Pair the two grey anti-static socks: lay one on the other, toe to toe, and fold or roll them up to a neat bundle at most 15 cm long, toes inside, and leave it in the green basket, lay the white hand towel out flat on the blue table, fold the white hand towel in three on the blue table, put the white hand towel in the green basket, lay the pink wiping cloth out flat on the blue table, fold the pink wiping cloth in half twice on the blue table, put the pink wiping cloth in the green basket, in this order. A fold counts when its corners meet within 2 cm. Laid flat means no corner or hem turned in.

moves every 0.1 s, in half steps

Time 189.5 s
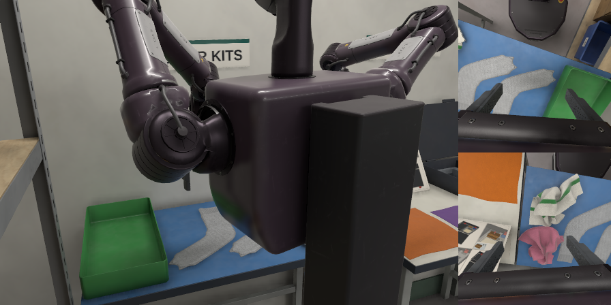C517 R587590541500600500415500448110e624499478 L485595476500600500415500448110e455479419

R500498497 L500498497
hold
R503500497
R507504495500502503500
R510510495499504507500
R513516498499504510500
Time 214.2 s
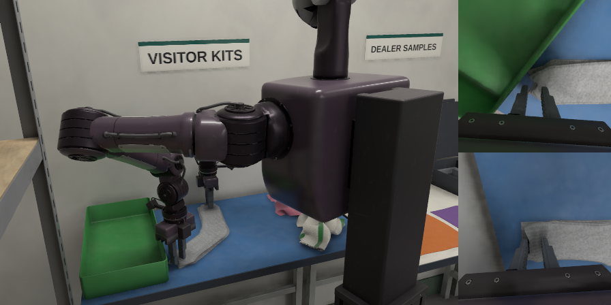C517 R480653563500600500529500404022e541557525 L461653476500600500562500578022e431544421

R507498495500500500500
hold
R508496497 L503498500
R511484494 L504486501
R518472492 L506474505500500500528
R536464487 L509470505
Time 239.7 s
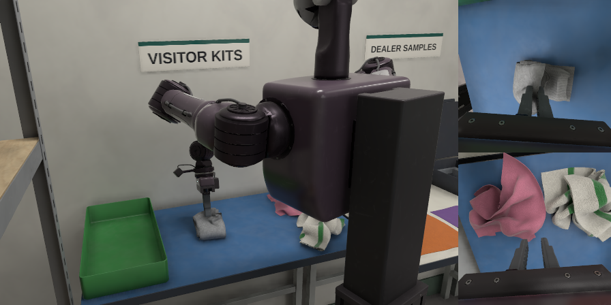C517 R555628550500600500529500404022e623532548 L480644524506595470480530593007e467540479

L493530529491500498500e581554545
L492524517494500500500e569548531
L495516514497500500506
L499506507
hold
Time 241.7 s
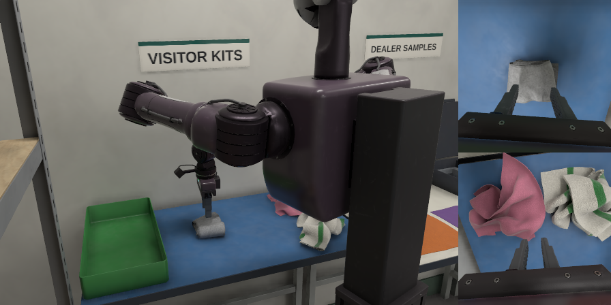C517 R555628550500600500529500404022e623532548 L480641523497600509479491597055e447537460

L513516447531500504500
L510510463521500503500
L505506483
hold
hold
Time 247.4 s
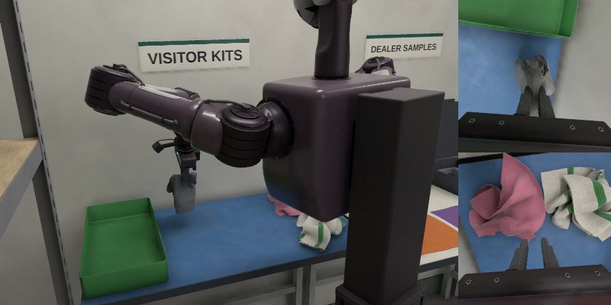C517 R554628550500600500529500404022e623532548 L462613530488593535471463588011e439526442

hold
hold
hold
hold
hold
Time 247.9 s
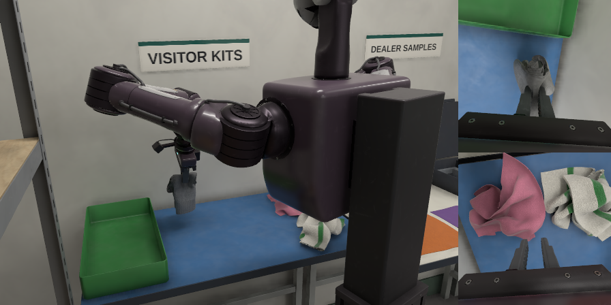C517 R554628550500600500529500404022e623532548 L462613530488593535471463588011e439526442

hold
hold
hold
hold
L477498501503498500500
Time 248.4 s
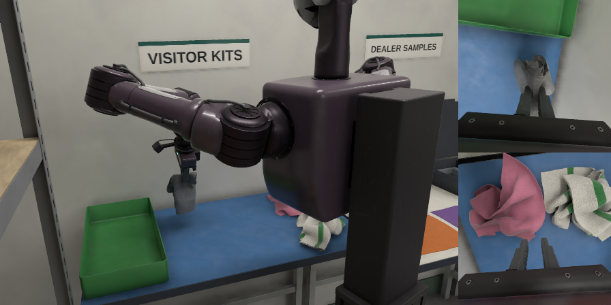C517 R554628550500600500529500404022e623532548 L462613530488593535471463588011e439526442

L454500506504498501500
L431502510504500501500
L413502512504500501500
L404502515507500501500
L400502514e495508490
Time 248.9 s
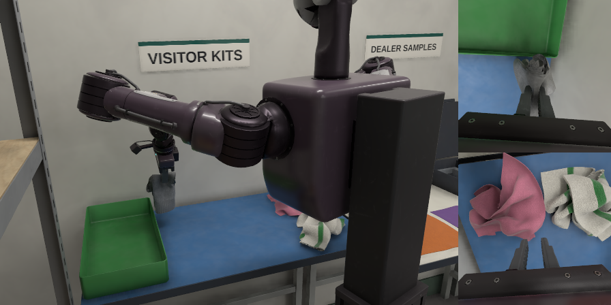C517 R554628550500600500529500404022e623532548 L442613534488591539471459587011e436529436

L400502514506498503500e499504499
L403500517506498503500
L404502515506500503500
L404502515506500503500
L409508513507498501500
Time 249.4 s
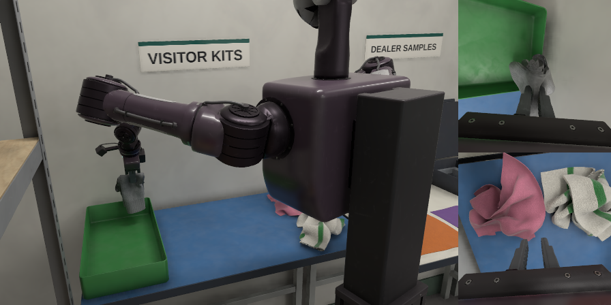C517 R554628550500600500529500404022e623532548 L414615538486590542472456585011e436531437

L420518513507498501500
L441540511507500504500
L465560508507500504500
L487574499509500502500
L501576490509500502500
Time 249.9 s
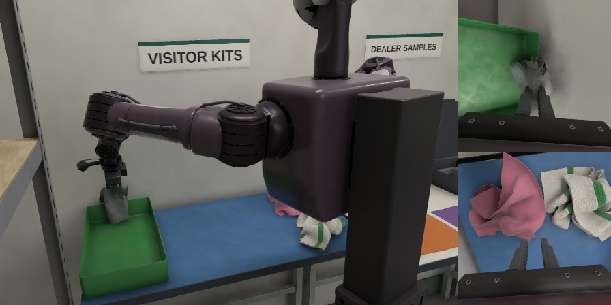C517 R554628550500600500529500404022e623532548 L400628541485587547473451583011e436541441

Re496500502 L509570476510498504500e494534486
L513560466510498504500
L514550461509500502500
L514544461507500501500
L514538464
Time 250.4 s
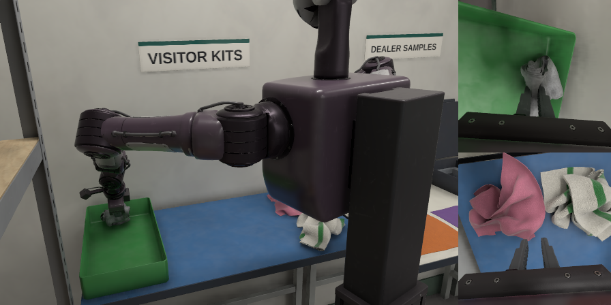C517 R554628550500600500529500404022e623532548 L402645533482583553474444579011e433548433

L513532468504500501500
L509522476
L508518480501500501510
hold
L503500497500500500523
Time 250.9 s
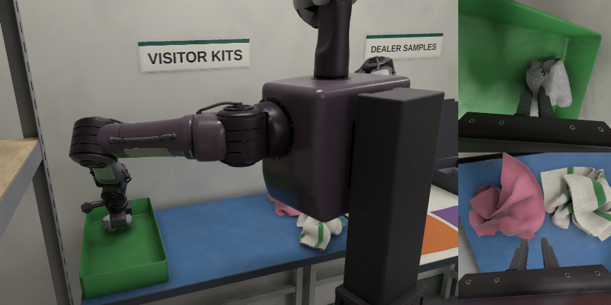C517 R554628550500600500529500404022e623532548 L404651527482582554474443578011e433550428

L503494497
L503488494
L504480490499500499500
L507472487494500497500
L505456486483500495500
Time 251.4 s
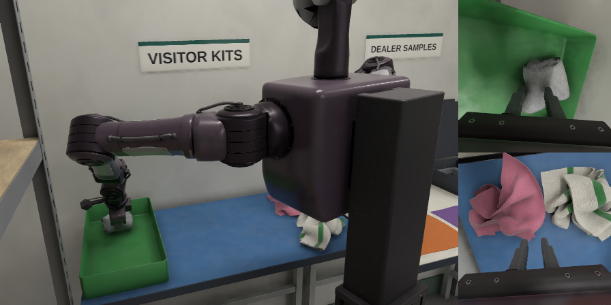C517 R554628550500600500529500404022e623532548 L405647525483583553474444579034e432548426

L505438488471500490500
L504422496463500487500e517444567
L503414497457500488500
L501422499461500489500
L504440498471500490500
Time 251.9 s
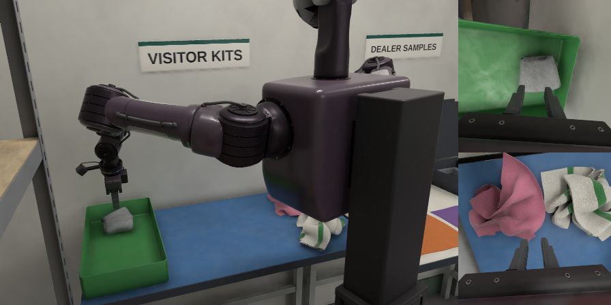C517 R554628550500600500529500404022e623532548 L405628524492597523470476592034e437535441

L503466497486500495500
hold
hold
hold
L501498499
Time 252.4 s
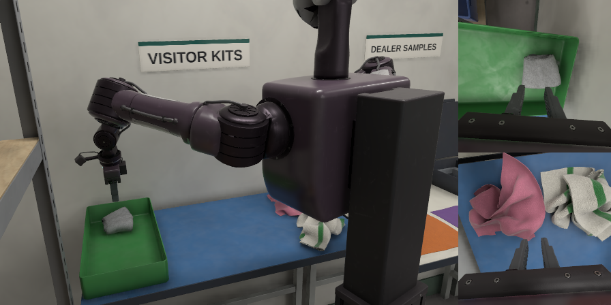C517 R554628550500600500529500404022e623532548 L405624523495598517469482593034e439533445

hold
L504498498
L504498498
hold
hold
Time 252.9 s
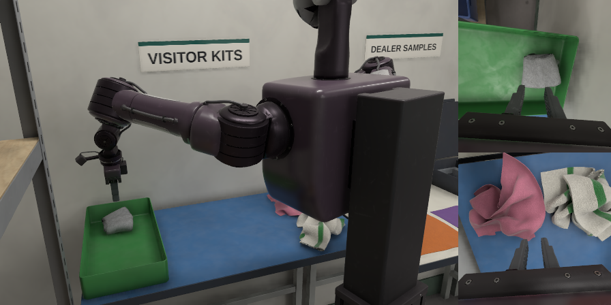C517 R554628550500600500529500404022e623532548 L406624524495598517469482594034e439533446

R501500496500498500516 L525498493499496499503
R503500494500496500500 L549500488499490499500
R504500493500492500500 L571502482499486499500
R505500491500490500500 L588504478497484497500
R504502490500492500500 L595506476496484496500
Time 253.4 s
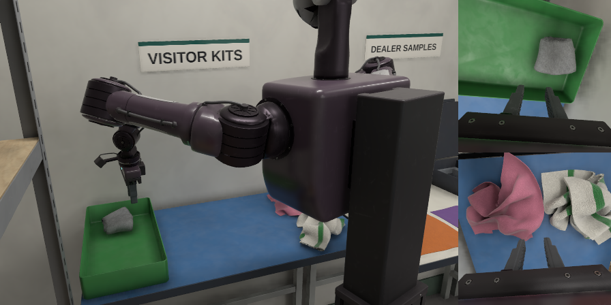C517 R555628548500600500535500406038e624532548 L423625520495599514459485590037e437532440

R504502490500492500500 L598506476497482494500e497500492
R504502490500490500500 L601508476498482496500e498500496
R504502490500490500500 L600506478497482497500e500504503
R505502488500490500500 L601506476496482496500e503508514
R504502490500490500500 L601506476497482494500e506506520
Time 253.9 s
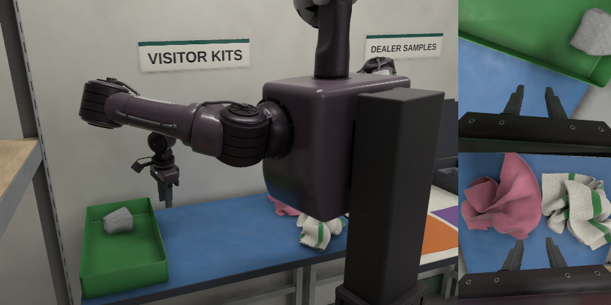C517 R556629546500600500544500410038e624532548 L451627514496599511443489581037e436532439

R504502490501490501500 L600506478497482494500e508506524
R504504490501490501500 L598506476496482496500e508508527
R504504490500490500500 L600508478497482497500e511506532
R504506490500492500500 L598510476497482497500
R504506490500492500500 L598510476497482497500
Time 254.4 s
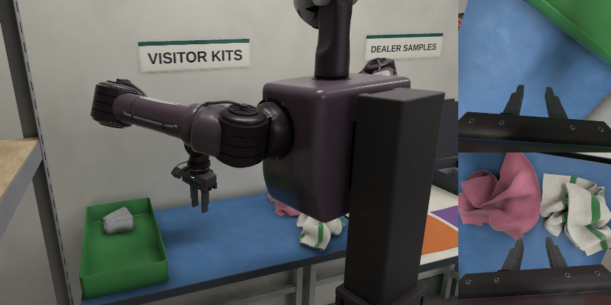C517 R557631544500600500552500414038e624533548 L478629508497600508429492570037e439534446

R504508490500490500500 L598512476497482497500
R502510489500490500500 L598514476497482497500e530512555
R502510489500490500500 L598514476497482497500e538496559
R504508490500490500500 L598512476497482497500e546496562
R504508490500490500500 L598512476497482497500e550508560
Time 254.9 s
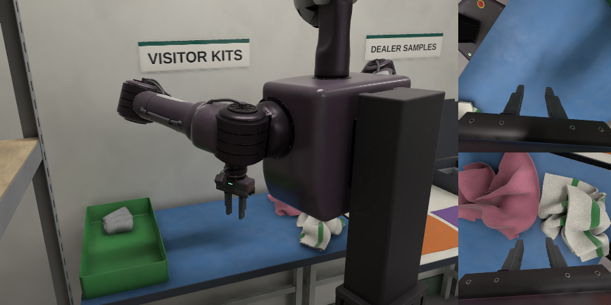C517 R558634542500600500560500420038e624533548 L506633502498600504418496557037e449535462

R504508490500490500500e493500502 L598514476496482496500e555518559
R502508489501492499500 L595512476496482496500e563502558
R502508489501492499500 L594512478497482497500e566504555
R502508489500490500500 L588512478499484499500e564518548
R502508491500492500500 L574510482499486499500e547520535
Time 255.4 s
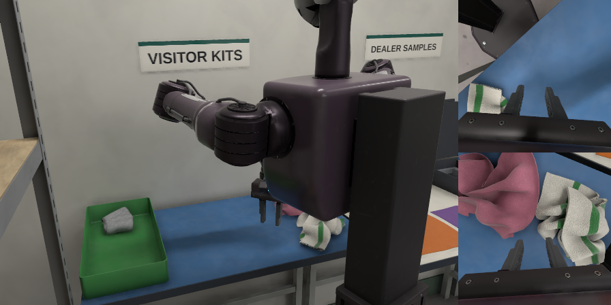C517 R558636539500600500567500426038e623533549 L532637497499600501410499543037e466538478

R501506493500496500500 L555506485499490499500e538514524
L528502490
L507500495500498497500
hold
hold
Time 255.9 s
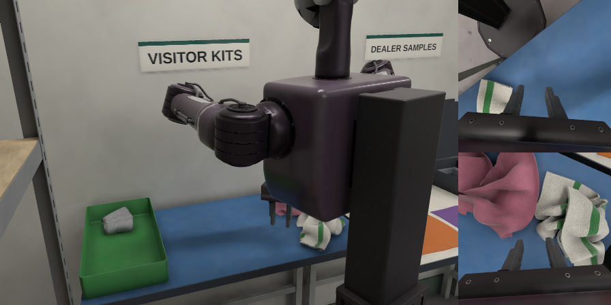C517 R558637539500600500567500426038e623534549 L537638495500600500408500539037e471541481

hold
hold
L498500496
hold
hold
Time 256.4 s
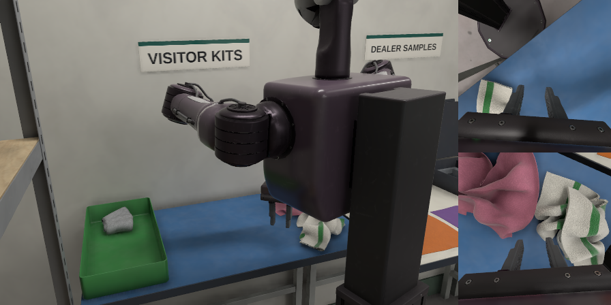C517 R559637539500600500567500426038e623534549 L537638495500600500408500539037e471541481

hold
hold
B499500495
B498498481
L500498497 B496495464
B494492451
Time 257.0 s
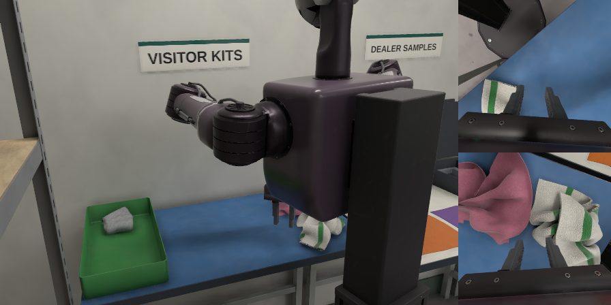C517 R565637539501600500563499422038e631534545 L541638496501600500410501544037e475541486

B494492446
R503498497501498501500 B495493450
B496495463
B498497481
hold
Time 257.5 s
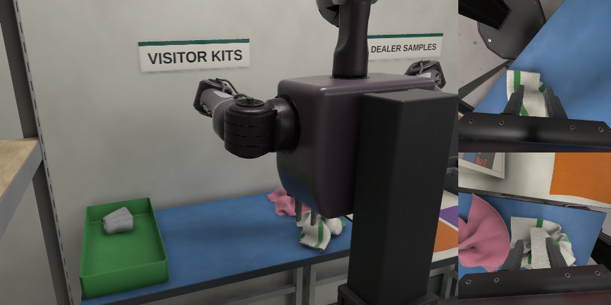C517 R587637536500600500551501414038e652534532 L557638498500600500419500558037e488541498

hold
hold
hold
hold
hold
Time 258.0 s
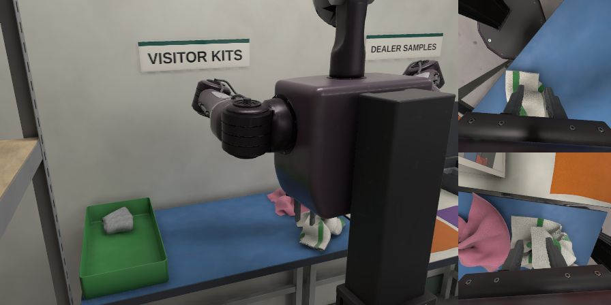C517 R587637537500600500551500414038e652534532 L556638499500600500418500558037e489541498

hold
hold
R497516497500502500494e496516504 L497516497500500500494
R497534497e496532507 L500534497500498500500
R496550496500504500500 L501550496
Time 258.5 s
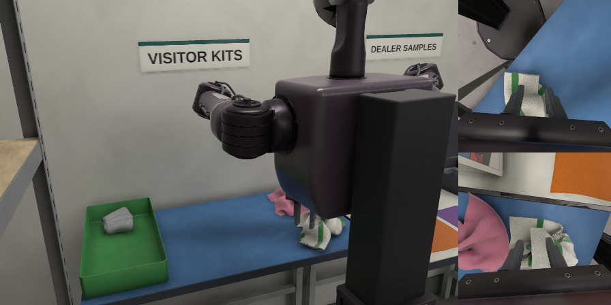C517 R586641537500600500550500414038e651538533 L556642498500600500418500557037e489543499

R496558496500506500500 L500558497500498500500
R496556496 L498556496501498501500
R496548496500502500500 L498548496
R498534496 L498534496501498499500
R498520496501500501493 L500520497501498499494
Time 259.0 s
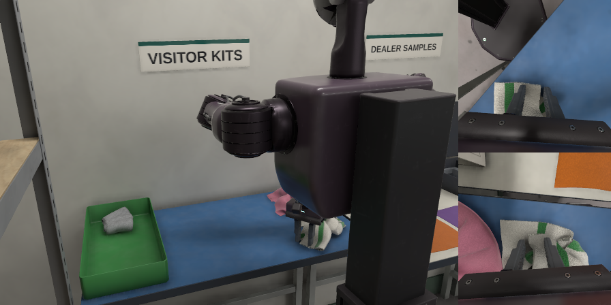C517 R585655536500600500548499412032e647545536 L556656498500600500417500556031e492552499

R500510494e503514497 L501510496500500500500
R503506494500502500494 L503506494500500500494
R504506493 L505506494
R504506493501500499493 L504506493499500501493
R505506488 L507506493
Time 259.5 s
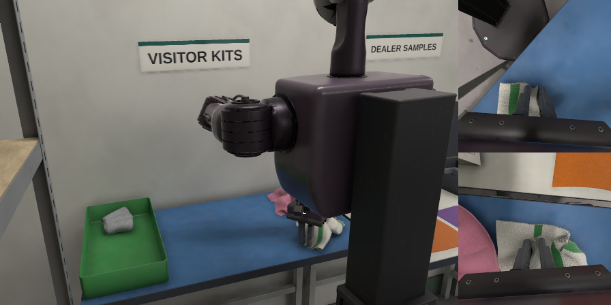C517 R586656535500600500547500412013e648546536 L558656497500600500417500556013e492552499

R504504490501500501495 L504506493500500500495
R505506488 L504506493
R505506491500500500497 L503506494500500503497
R505506488 L504506493
R505506488 L504506493
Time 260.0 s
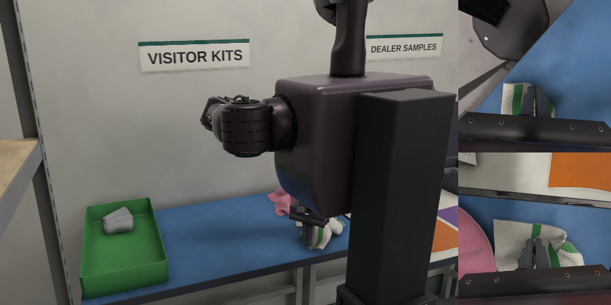C517 R586655534499600500547500412004e649546535 L559656497500600500417500556003e494553499

L504506493
R505504491
R504502493 L500502494
R504498496 L500498494
R503490497 L501490496
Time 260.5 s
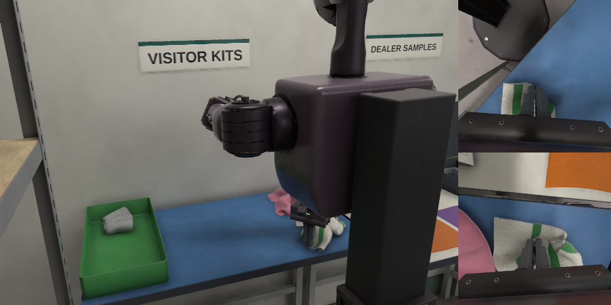C517 R587655533499600500547500412004e650546534 L559656496500600500417500556003e495553499

R501484496 L500484497
L500488497
R498494496
hold
R499498499
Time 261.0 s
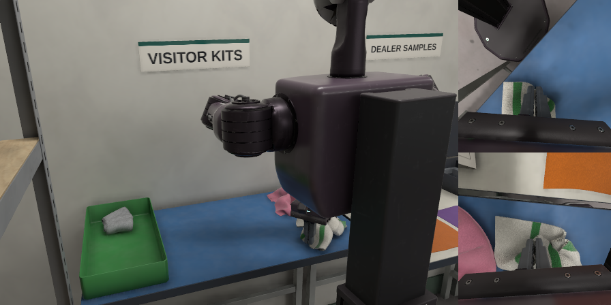C517 R587653532500600500547500412004e651545534 L560654496500600500417500556003e494552500

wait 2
R499498499
hold
R496500499
R497500497
hold
R500498497
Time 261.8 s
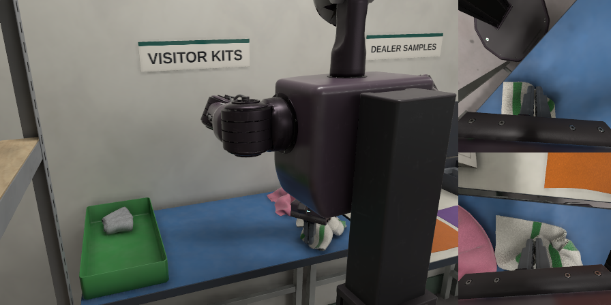C517 R587653533500600500547500412004e650545534 L560654496500600500417500556003e494552500

R496488499 L493486499501502499500e493488499
R492468500503502500500 L486466501501504499500e483472498
R483446501 L473446502501506501500e470458497
R474430498503502500500e496486502 L458428504503510503500e456446489
R466422496503504500500e483464506 L445420506504514501500e444440481
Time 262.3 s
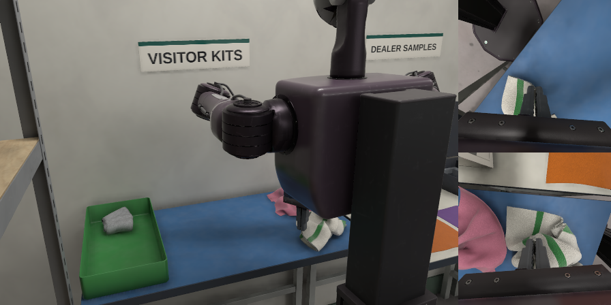C517 R583640533499600502546502411004e650542534 L552640497499600502421498561003e488543498

R460420493504504501500e472452510 L435420505503516503500e434434471
R456420492504504501500e469458510 L429422503503516503500e439414460
R456420489503506500500e465450508 L427420503503518503500e439414449
R457422490503506500500e458426502 L429420503503518503500e433432440
R457422490503504503500e460422496 L429422503503518503500e438432429
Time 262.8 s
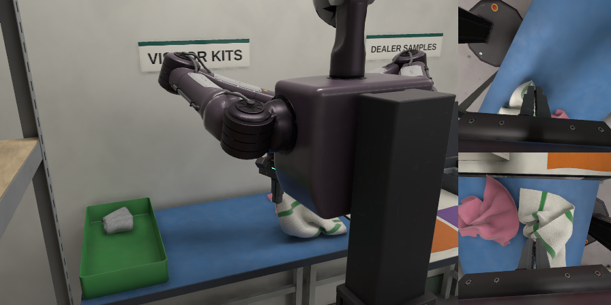C517 R571618531498600506542506409004e641526536 L533618499498600506432495573003e469522485

R456422489503504503500e463428490 L427424503503518503500e447428419
R456422489504504501500e461432486 L428424504503518503500e446444414
R455424496504504501500e461434480 L428424510504518504500e449464414
R452428505506504503500e465438476 L427428517506516505500e463462417
R450434516510506504500e465452482 L426434530507516507500e477460422
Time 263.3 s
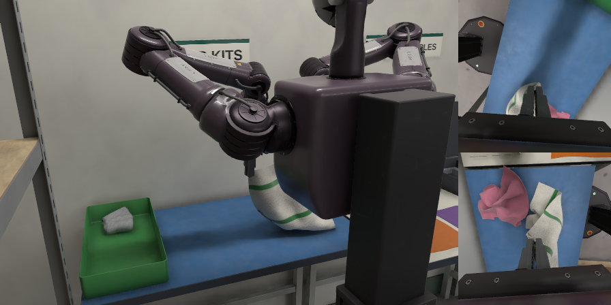C517 R558597531497599511538511408004e631507531 L512597503496599511446489583003e455507461

R450440527512504505500e466466487 L427440544510514507500e482474437
R449444535513504507500e462462482 L427444552512512508500e489478447
R446446540514504505500e461456475 L427446558513514509500e500476453
R446444540516504506500e458464478 L427444558516514509500e497484462
R446444537516504506500e461476483 L427444555516512509500e495494470
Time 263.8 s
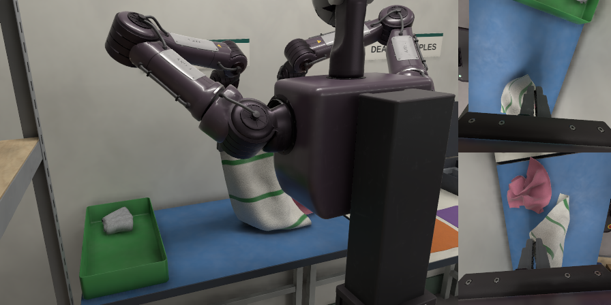C517 R543582542492597524533525409004e621496525 L491582518492597523458475587003e452500445

R446444540516502506500e461480486 L427444558516512509500e495498479
R446446540516502506500e458482486 L427444558515514511500e495500485
R449448546517504508500e458486486 L432448562516512509500e498500493
R451452556517504508500e461490489 L436454569516510509500
R456460568520502508500e463496493 L444460579519506509500e499508518
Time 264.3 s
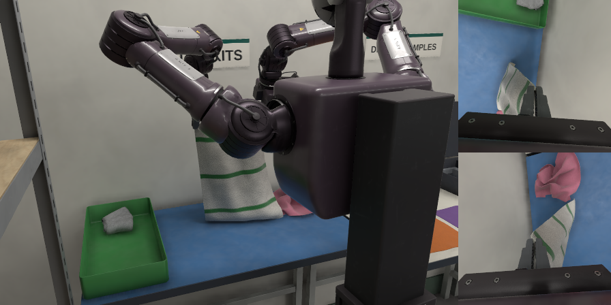C517 R528568556488592538529540413004e610491521 L471568536488592538470460587003e451500441

R461470584523500508500e466502499 L452468587522504509500e500512530
R464476595523500508500 L458474595524502509500e506508535
R467478598524500509500e471520514 L463478596524500509500e509506538
R472482586522500509500 L469482583523500508500e510506536
R481486567517500508500 L477484566519500506500
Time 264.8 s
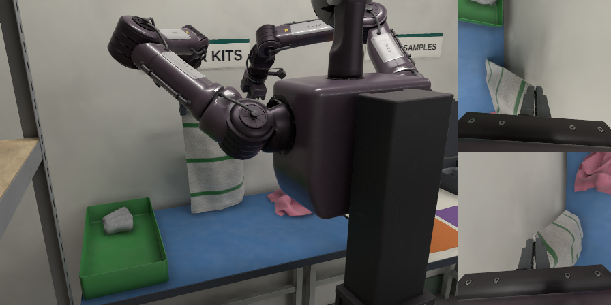C517 R517562581482581555525558423004e602493522 L460562561482581555475442577003e453502450

R490488540513500504500 L487488540513500504500
R499494513 L498494514
R503496500
hold
R504500498
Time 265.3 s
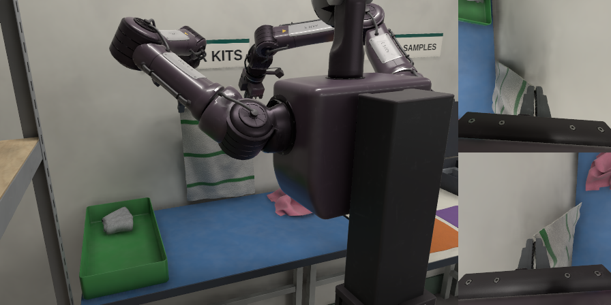C517 R516561584481579559525562425004e600494523 L458561565481579559475438575003e453503452

hold
hold
R506500500 L507498501
R507500498 L508498500
L507498498
